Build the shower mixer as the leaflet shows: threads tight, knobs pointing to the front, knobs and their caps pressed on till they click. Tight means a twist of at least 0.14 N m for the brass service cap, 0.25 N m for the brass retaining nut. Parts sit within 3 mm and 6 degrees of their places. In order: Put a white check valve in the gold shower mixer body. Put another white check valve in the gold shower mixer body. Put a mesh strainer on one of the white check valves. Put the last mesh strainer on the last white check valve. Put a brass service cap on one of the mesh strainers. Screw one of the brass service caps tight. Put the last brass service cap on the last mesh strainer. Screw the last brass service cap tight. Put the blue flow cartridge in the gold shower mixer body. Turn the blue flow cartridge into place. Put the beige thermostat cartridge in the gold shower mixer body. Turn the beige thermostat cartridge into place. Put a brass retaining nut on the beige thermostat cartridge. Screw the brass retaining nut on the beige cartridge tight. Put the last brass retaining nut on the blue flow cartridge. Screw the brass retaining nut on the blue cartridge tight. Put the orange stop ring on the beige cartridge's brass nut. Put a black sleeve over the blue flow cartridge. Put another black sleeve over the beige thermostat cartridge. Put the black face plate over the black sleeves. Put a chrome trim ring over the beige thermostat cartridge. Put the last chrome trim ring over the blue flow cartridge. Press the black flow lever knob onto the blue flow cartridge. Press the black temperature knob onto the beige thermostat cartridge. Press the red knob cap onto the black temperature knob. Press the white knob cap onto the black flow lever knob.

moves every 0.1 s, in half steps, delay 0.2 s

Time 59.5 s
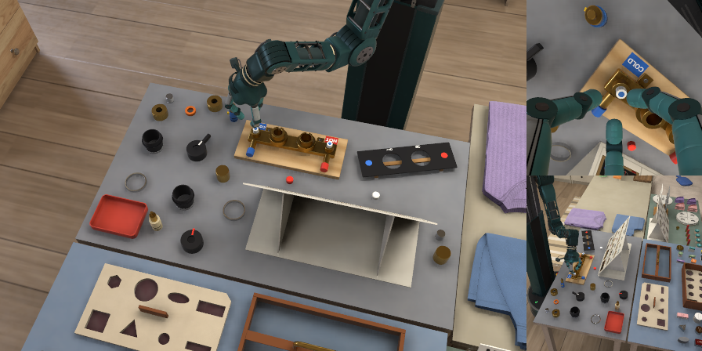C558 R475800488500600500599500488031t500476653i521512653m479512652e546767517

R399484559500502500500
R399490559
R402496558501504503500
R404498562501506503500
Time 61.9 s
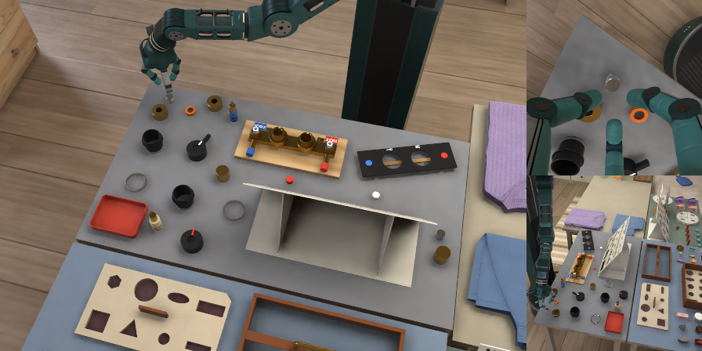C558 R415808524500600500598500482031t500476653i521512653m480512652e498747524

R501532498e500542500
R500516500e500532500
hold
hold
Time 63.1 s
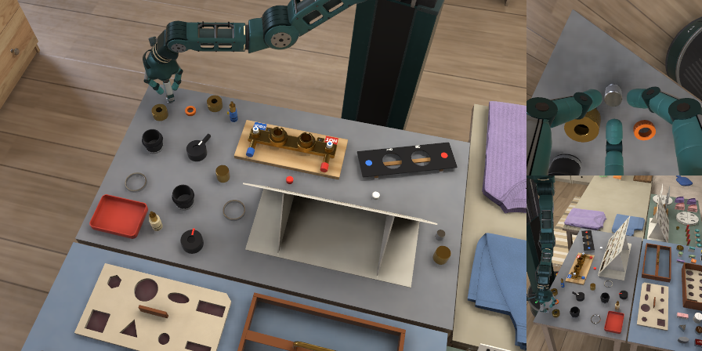C558 R415818523500600500598500482031t500476653i521512653m480512652e498758524

R498520499
R498514499
R500508500
hold
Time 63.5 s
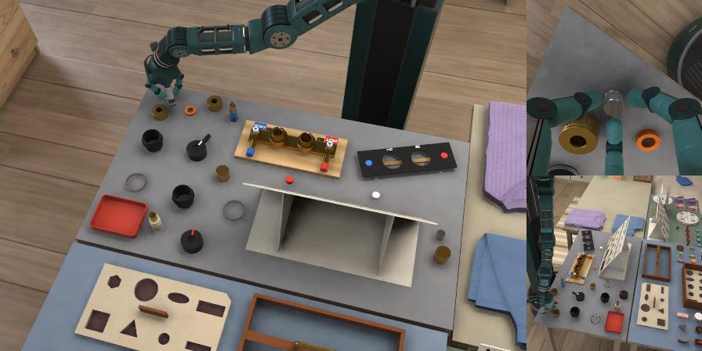C558 R414822523500600500598500482031t500476653i521512653m480512652e497757524

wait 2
Rt500503500i497498500m502499500
Rt500505500i495497500m504498500
Rt500505500
Rt500505500i495497500m504498500
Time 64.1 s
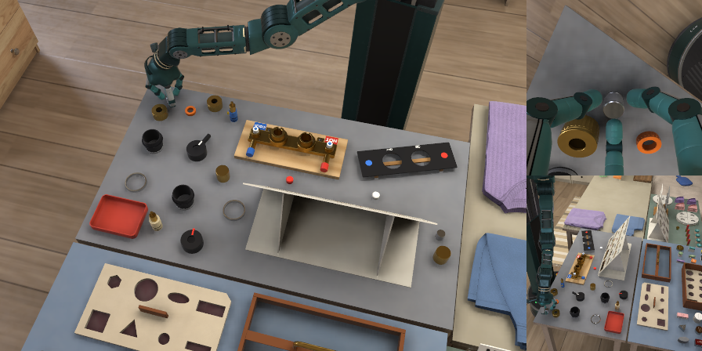C558 R414823523500600500598500482030t500477653i520512653m480512652e497757524

Rt500505500i495497500m504498500
Rt500505500i495497500m504498500
Rt500502499i497498498m501499499
Rt500504497i493496496m505497497
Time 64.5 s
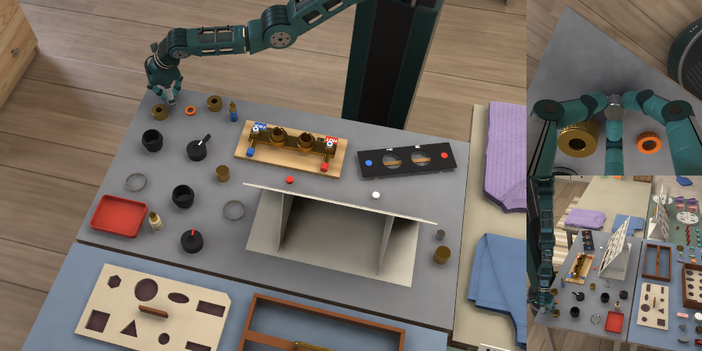C558 R414823523500600500598500482019t500483653i515509653m484509653e497757524

Rt500508496i489494494m510494495
Rt500509495i488493493m511493494
Rt500509496
R500498500
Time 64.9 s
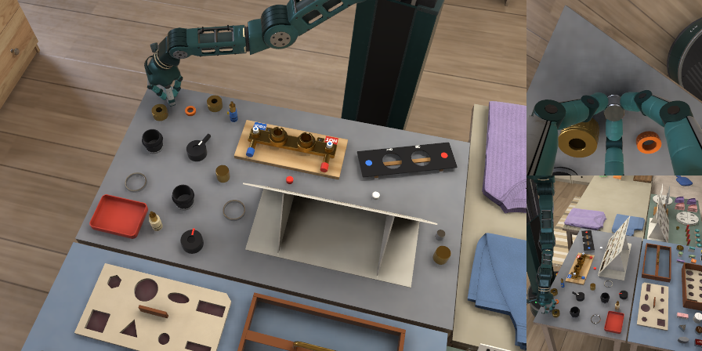C558 R414823523500600500598500482017t500484652i514508653m484509652e497757524

R500490500i489494494e498488499
R500474500e498474499
R500458500e500460500
R500448500e500456500
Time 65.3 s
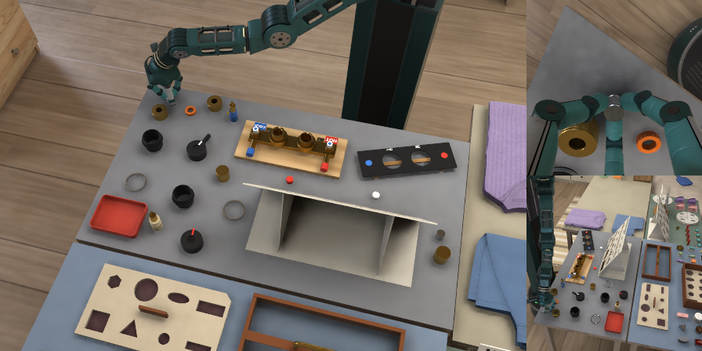C558 R414822523500600500598500482016t500484652i514508652m485509652e497756524

R500444500e500456500
R500450500e500458500
R501458498e500458500
R503460499e500458500
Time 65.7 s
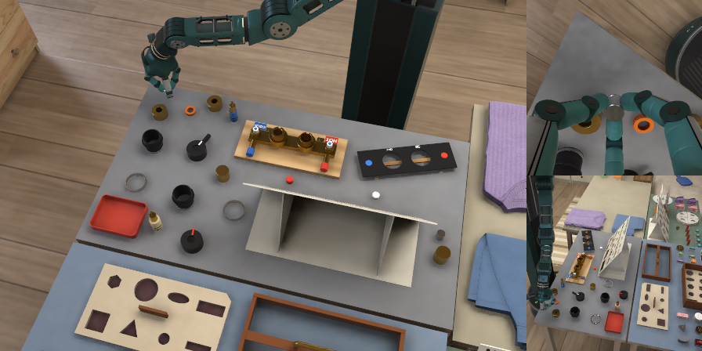C558 R414812523500600500598500482016t500484652i514508652m485509652e497748524

R500466500e498454499
R500480500e497464501
hold
hold
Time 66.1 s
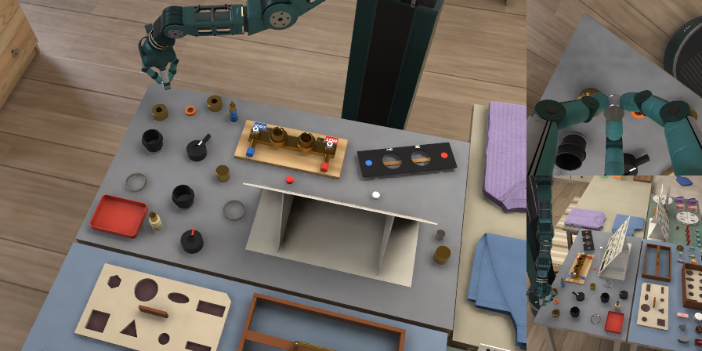C558 R414804523500600500598500482016t500484652i514508652m485509652e497739524

R500500500
hold
hold
R509498496
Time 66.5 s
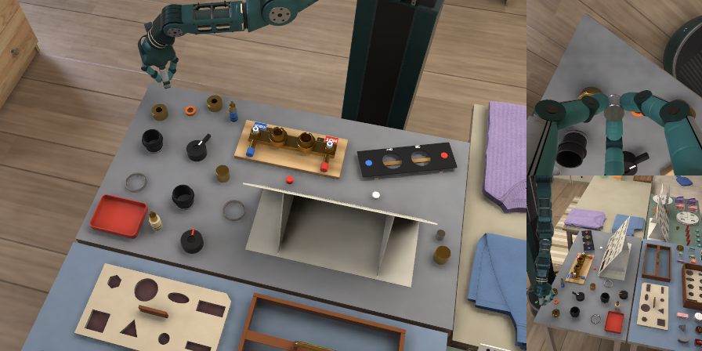C558 R414803523500600500598500482016t500484652i514508652m485509652e497737524

R520496487
R542496474
R565494463
R583494454
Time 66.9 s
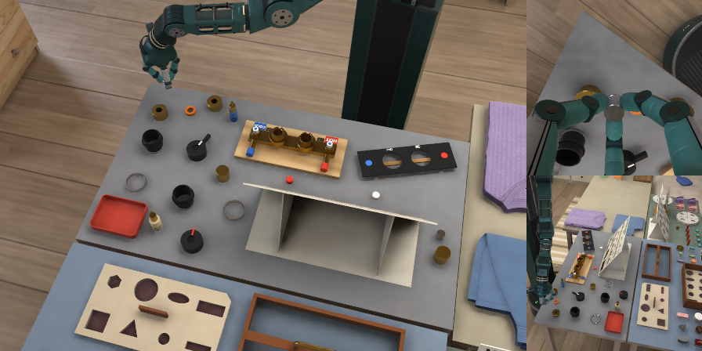C558 R416803522500600500598500482016t500484652i514508652m485509652e499739524

R590492449
R592492445
R593492444
R593496444
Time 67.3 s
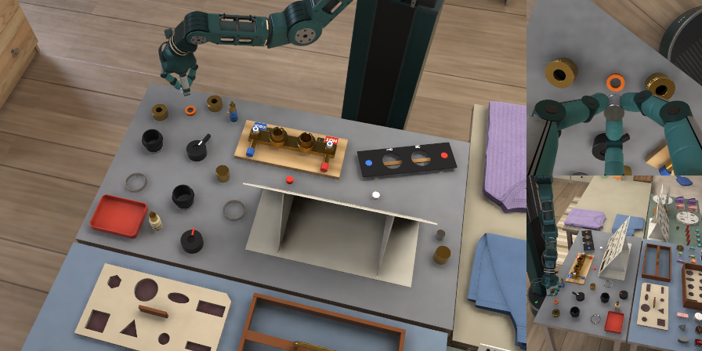C558 R432801513499600500598501482016t500484652i514508652m485509652e514753521

R592502445
R590508445499498497500
R589510444
R589510446501496498500
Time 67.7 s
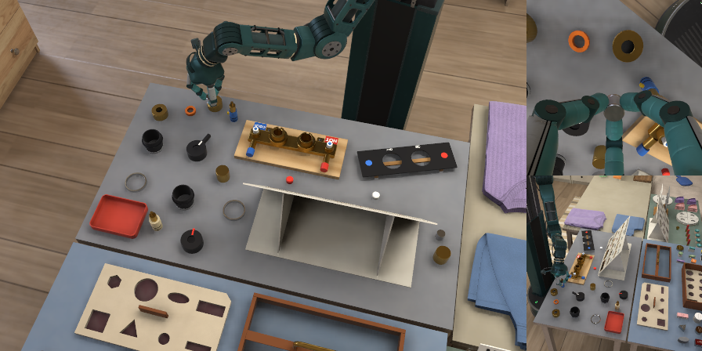C558 R451800502499600500598501482016t500484652i514508652m485509652e529761518

R589508446
R583512450
R571518457499498497500
R547524474
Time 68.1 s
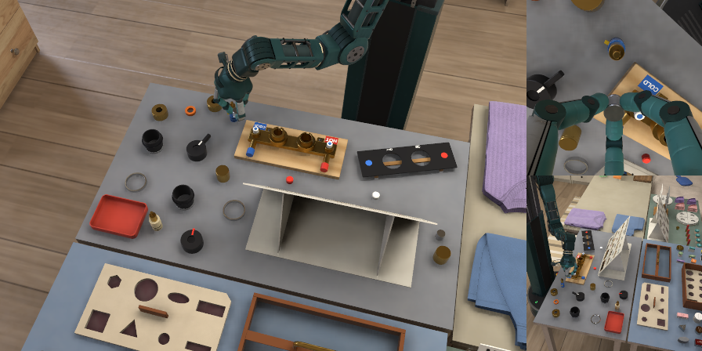C558 R470802491499600501599501484016t500484652i514508652m485509652e543766517

R519528489
R503524499
hold
hold
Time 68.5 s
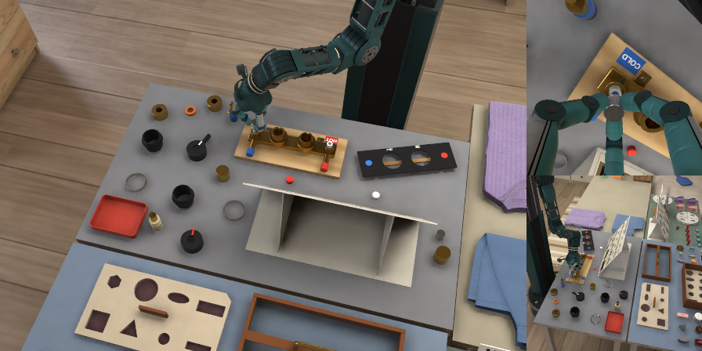C558 R480807485500600501599500485016t500484652i514508652m485509652e549768518

hold
hold
hold
hold
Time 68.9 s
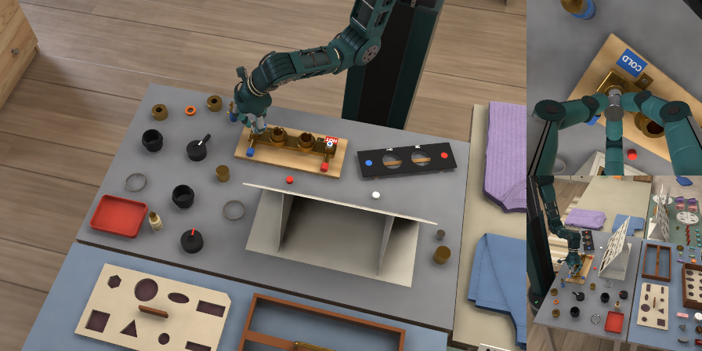C558 R480808485500600500599500485016t500484652i514508652m485509652e550768518

R500502500
R500506500
R500508500
R502508501
R502508501
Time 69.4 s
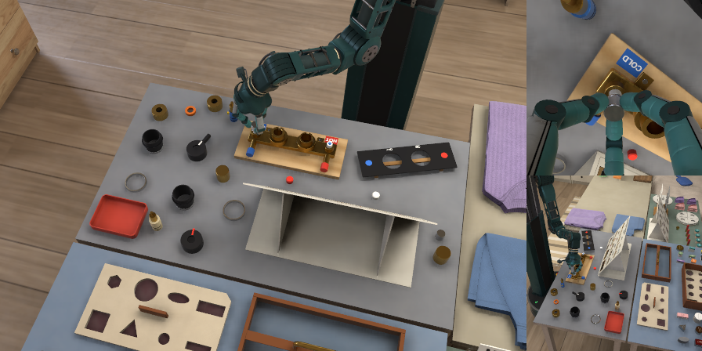C558 R480809485500600500599500485016t500484652i513508652m485509652e550768519

R502510501
R500500500
R500496500i490495495m510493494
Ri490495495m510493494
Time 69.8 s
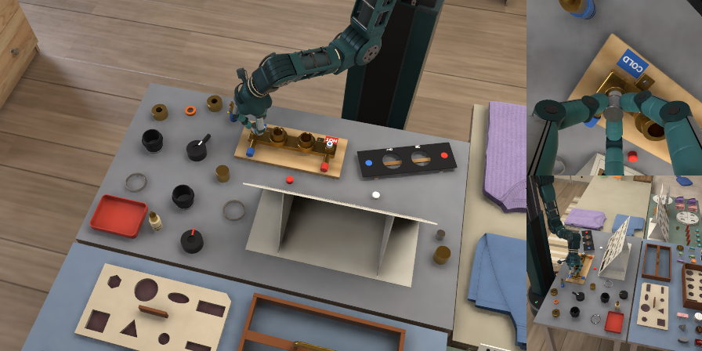C558 R480810485500600500599500485016t500484652i513508652m485509652e550768519

Ri490495495m510493494
Ri489495495m510493495
Rm510493495
Rm510493495
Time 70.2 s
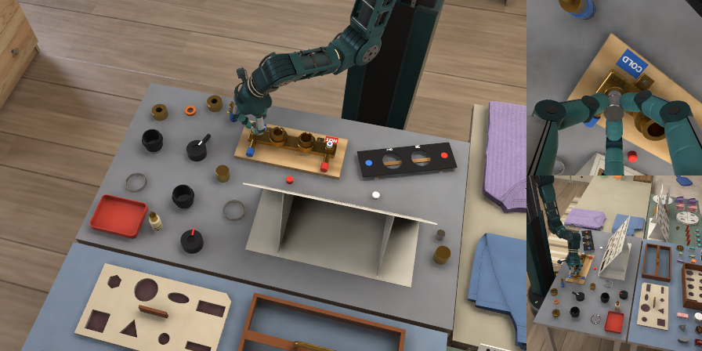C558 R480809485500600500599500485016t500484652i513508652m485509652e550768519

R501498503m510493495
R501500503t500508497m510493495
R502502501m510493495
R500504500m510493494
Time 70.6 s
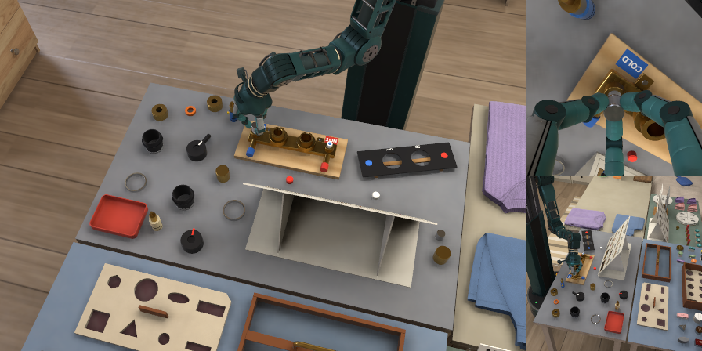C558 R480809485500600500599500485016t500484652i514508652m485509652e550768519

R500506500m510493494
R500506500m510492495
R502506501t500508496m510493495
R502504501t500507497i491495496m508494496
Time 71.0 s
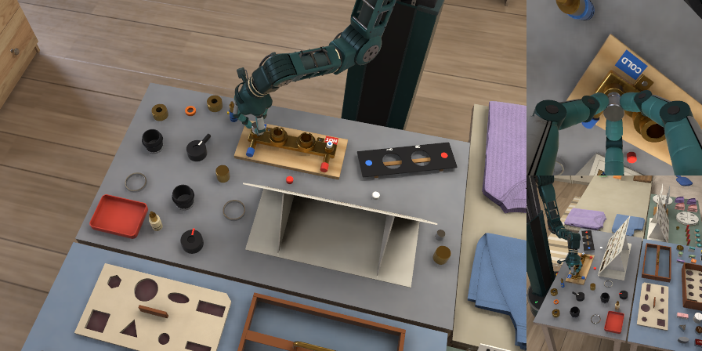C558 R480810485500600500599500485016t500484652i514508652m485509652e550768519

R500504500t500506497i493496496m507494496
R500504500m507494496
R500506500m507494496
Rm507494496
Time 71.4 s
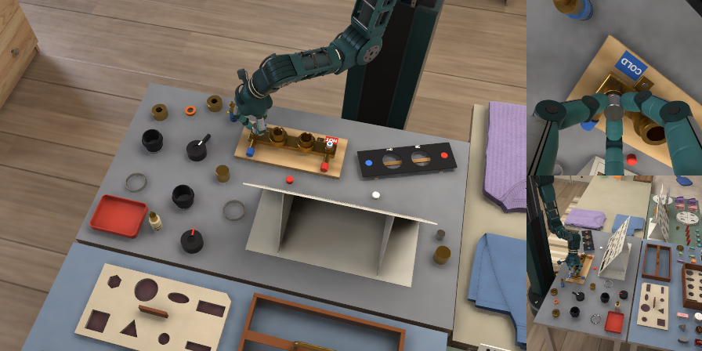C558 R480811486500600500599500485016t500484652i514508653m485509652e551768519

R500502500i493496497m507494496
Rm507494496
Rm507494496
Rm507494497
Rt500503499i496498499m503497499
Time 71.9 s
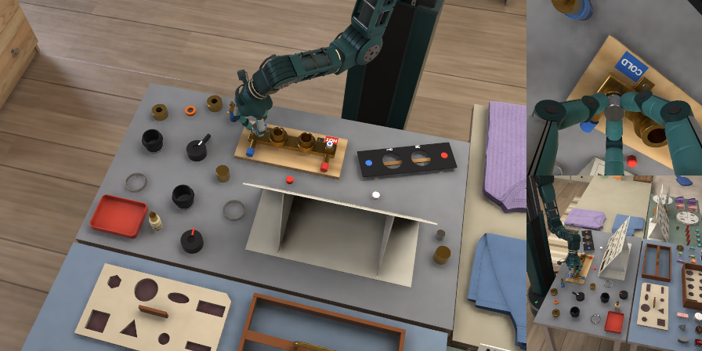C558 R480812486500600500599500485018t500483652i515508653m484509652e551768519

Rt500499500i499500500m501500500
Ri501500500m499500500
Rt500498500i502501500m499501500
Rt500498500m498501500
Rt500497500i503502500m498501500
Rt500494500i505503500m495503500
Rm496502500
hold
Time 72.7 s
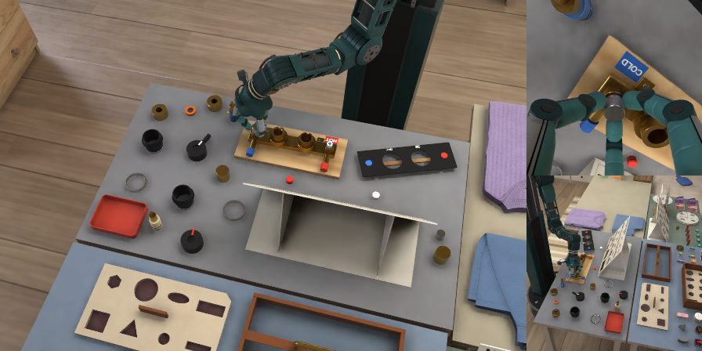C558 R480812486500600500599500485023t500480652i517510653m482510652e551768519

hold
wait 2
R500486500
R503472499
R512452495500498500500
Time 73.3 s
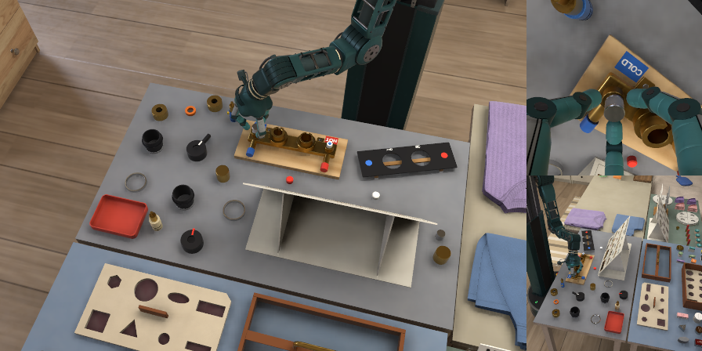C558 R480812486500600500599500485032t500476652i521512653m479512652e551768519

R527442491500492500500
R555456479500484500500
R584480466500476500500
R599494458500472500500
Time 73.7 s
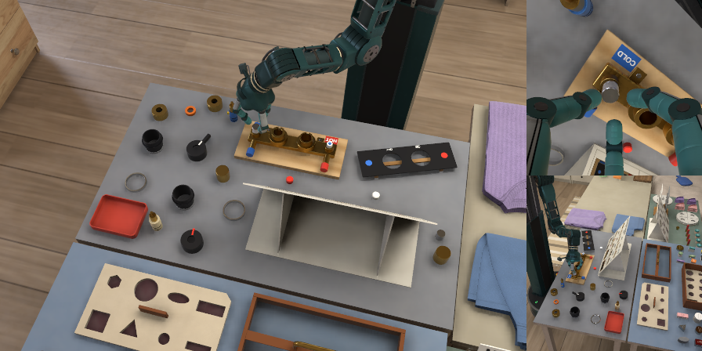C558 R483803485500600500599500487032t500476652i521512653m479512652e551768519

R604496458500470500500
R602500457501470498500
R602504457499470497500
R601504454499470497500
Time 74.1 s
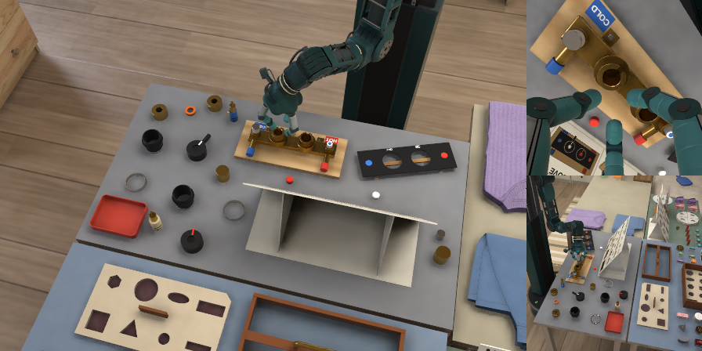C558 R502800477499600500600501506032t500476652i521512653m479512652e560769523

R601502454499472497500
R600502452498474499500
R600506452499476497500
R600512452499480497500
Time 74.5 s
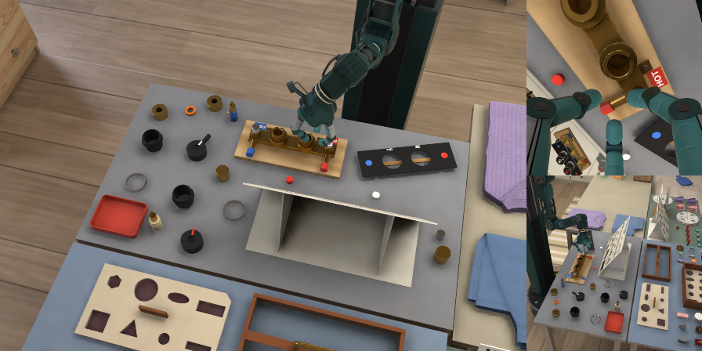C558 R523800468499600500596501527032t500476652i521512653m479512652e564770528

R598514451499482497500
R597514448499484497500
R597514448501484498500
R596514447501484498500
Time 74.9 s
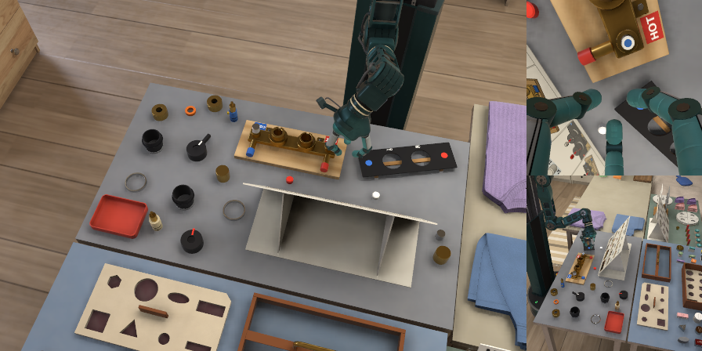C558 R543802458499600500591501541032t500476652i521512653m479512652e564770527

R594512446498484499500
R596510447499484497500
R596508447499484497500
R593510444499482497500
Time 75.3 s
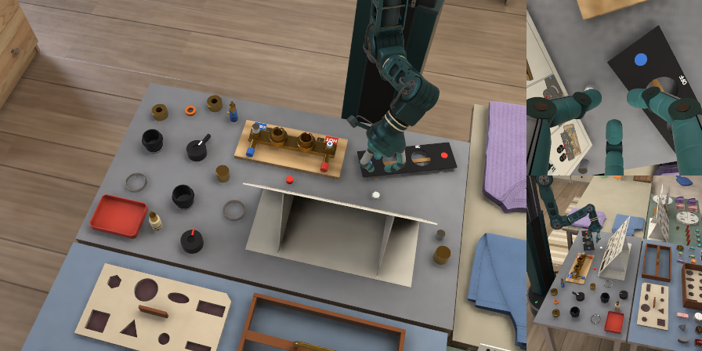C558 R563805448499600500586501551032t500476652i521512653m479512652e567769518

R592514441498484499500
R589518435500488500500
R584518430
R578520425
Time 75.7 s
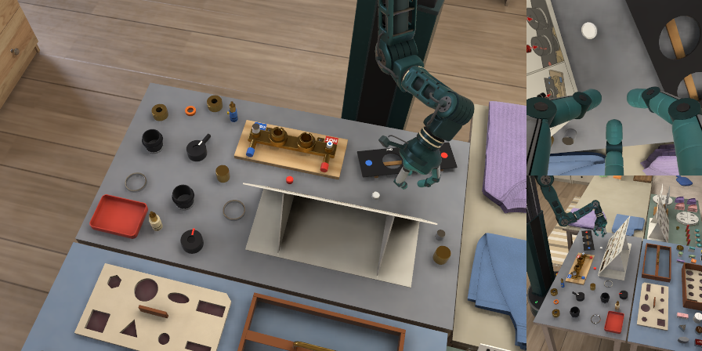C558 R583807436499600500579501561032t500476652i521512653m479512652e573766507

R567522419
R537522418
R506522420
R487518437
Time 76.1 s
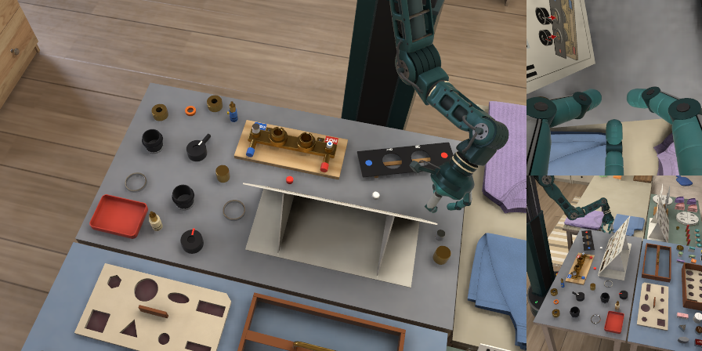C558 R599812421499600500577501563032t500476652i521512653m479512652e584758491

R482512460
R487506480
hold
hold
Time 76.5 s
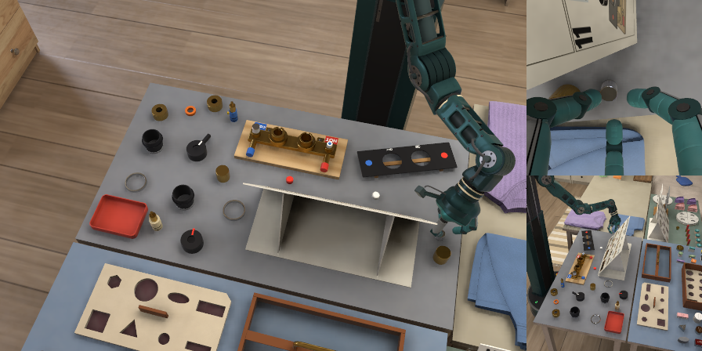C558 R599816408499600501577500563032t500476652i521512653m479512652e587750479

hold
R499506502
R496514503501498498500
R496524503
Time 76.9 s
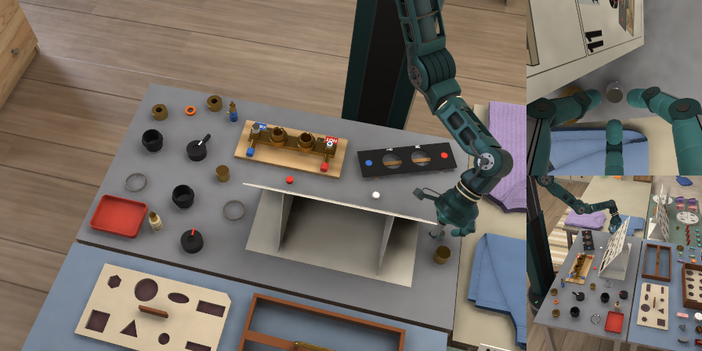C558 R599816407499600500577501563032t500476652i521512653m479512652e587750478

R496530503
R499526502
R500518500
hold
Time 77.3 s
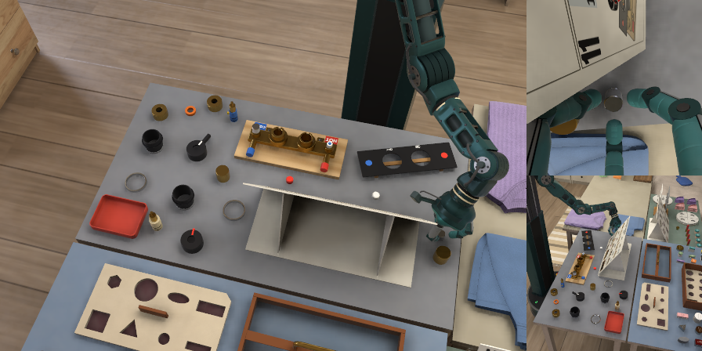C558 R598820408500600500577500564032t500476652i521512653m479512652e586750478

R500502500
hold
hold
Rt500505500i495497500m504498500
hold
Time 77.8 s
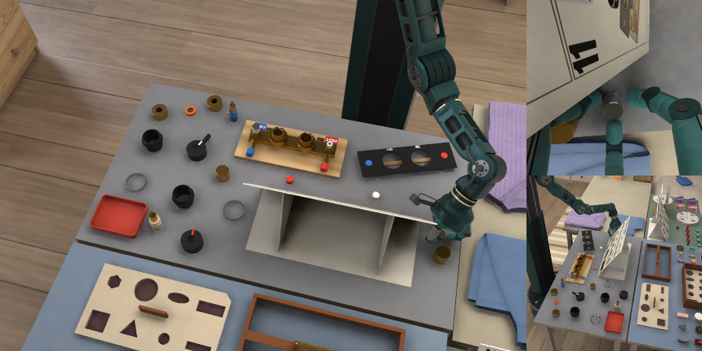C558 R598822408500600500577500564032t500476652i521512653m479512652e586749478

Rt500505500i495497500m504498500
Rt500505500i494497499m504497500
Rt500505500i495497499m504498500
Rt500505500i495497500m504497500
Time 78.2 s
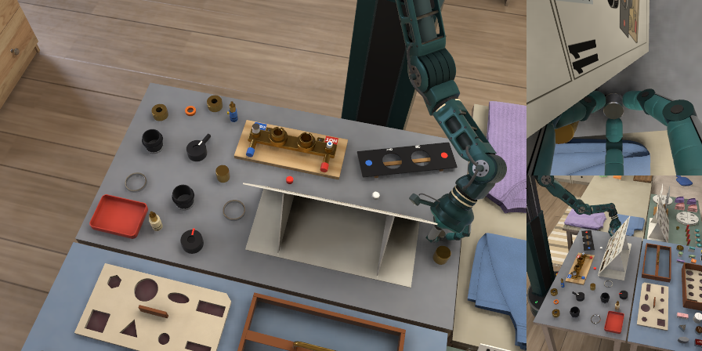C558 R598822408500600500577500564022t500481652i516509653m482510652e586749478

Rt500502498i497498498m503498498
Rt500505497i492496496m508496496
Rt500508495i488493493m511493493
hold
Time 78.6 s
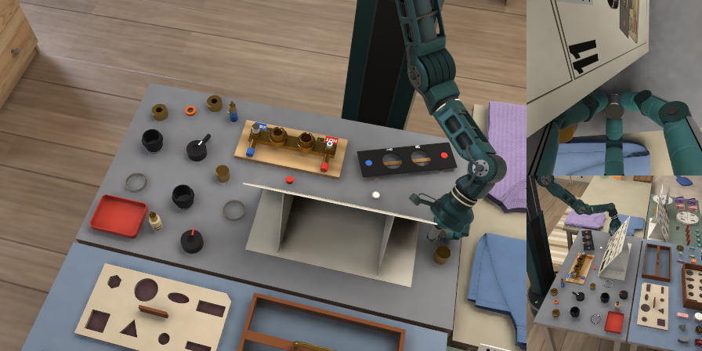C558 R598822408500600500577500564018t500483653i514508653m484509653e586749478

Ri489494494
R500492500m510494495
R499480502
R506468514
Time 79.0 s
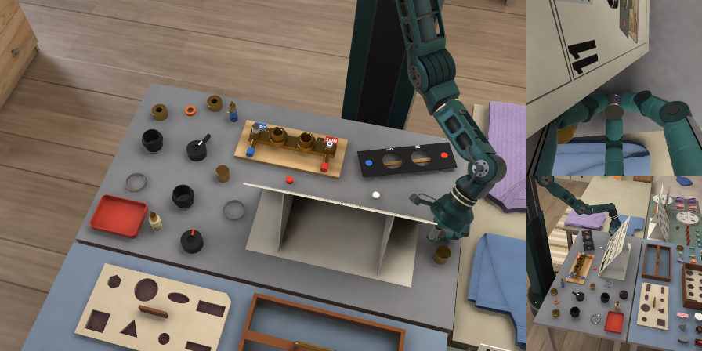C558 R598822408500600500577500564016t500484652i513508652m485509652e586749478

R517460538
R517460560
R505466576
R481472582500500500500
